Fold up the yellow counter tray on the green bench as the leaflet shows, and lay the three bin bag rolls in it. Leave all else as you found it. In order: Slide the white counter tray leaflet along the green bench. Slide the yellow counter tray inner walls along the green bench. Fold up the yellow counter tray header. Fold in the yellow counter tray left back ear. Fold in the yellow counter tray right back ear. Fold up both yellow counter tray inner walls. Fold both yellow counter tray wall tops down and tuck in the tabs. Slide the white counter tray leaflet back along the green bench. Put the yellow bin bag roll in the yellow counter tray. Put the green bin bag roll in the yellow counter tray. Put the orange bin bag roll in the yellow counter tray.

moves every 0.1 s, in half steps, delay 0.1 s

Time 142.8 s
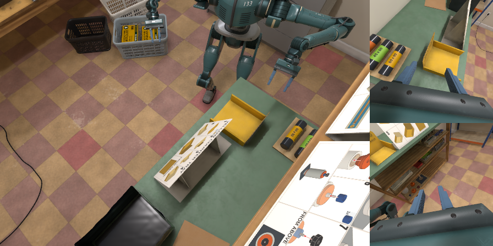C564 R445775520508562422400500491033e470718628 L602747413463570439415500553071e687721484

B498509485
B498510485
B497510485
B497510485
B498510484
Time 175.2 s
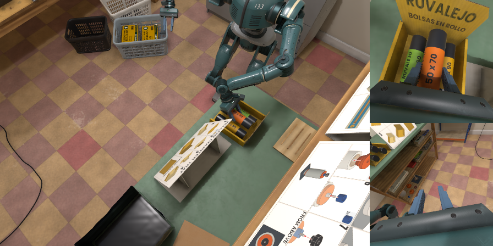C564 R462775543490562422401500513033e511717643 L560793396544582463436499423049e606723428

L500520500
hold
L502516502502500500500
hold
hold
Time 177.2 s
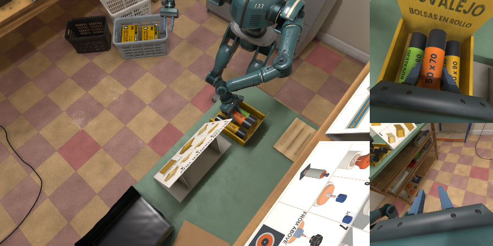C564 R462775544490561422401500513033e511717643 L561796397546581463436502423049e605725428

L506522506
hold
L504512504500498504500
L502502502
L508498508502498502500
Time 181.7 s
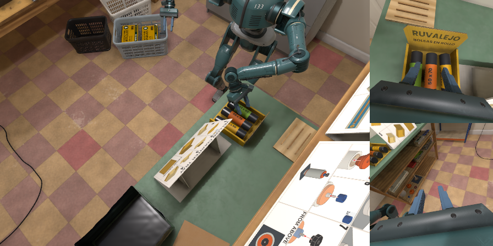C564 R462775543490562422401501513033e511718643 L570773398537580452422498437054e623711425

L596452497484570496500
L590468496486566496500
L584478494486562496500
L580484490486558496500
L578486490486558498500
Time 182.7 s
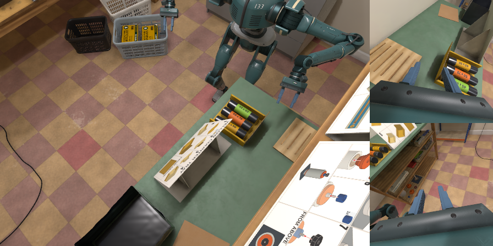C564 R462775543490562422401500513033e511717643 L614758394466562430410499543054e699731468

L506500498
hold
hold
hold
hold
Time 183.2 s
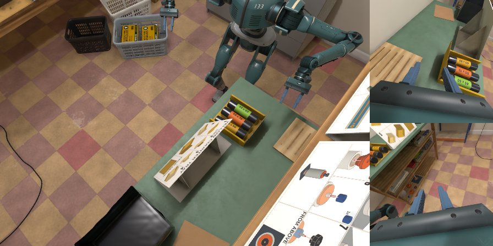C564 R462775543490562422401500513033e511717643 L616758394462561431412501548054e700733471

hold
hold
hold
hold
hold
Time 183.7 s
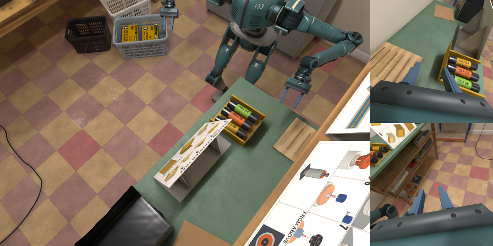C564 R462775543490562422401500513033e511717643 L616758394462561431412501548054e700733471

done
